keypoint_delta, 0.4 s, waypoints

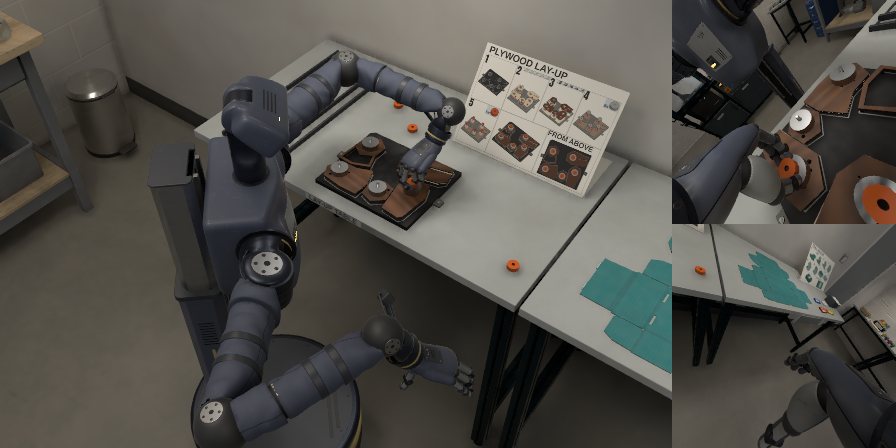R 141 1196 719, 0 100 0, 100 0 8, 96, tips 15 -12 123, 21 106 124, 4 106 125, -13 107 122, -28 104 102. L 155 1287 1396, 0 100 0, 82 0 57, 22, tips 23 -27 125, 24 -65 126, 5 -63 124, -11 -43 56, -22 -42 50. Base. Camera 1351, -3 72 69, 100 4 0

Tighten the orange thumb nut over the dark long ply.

R499500500t500500500i500500500r500500500 L500500500489500490511500512t489470488i497518494m501509496r500500500l501501501 B500500501
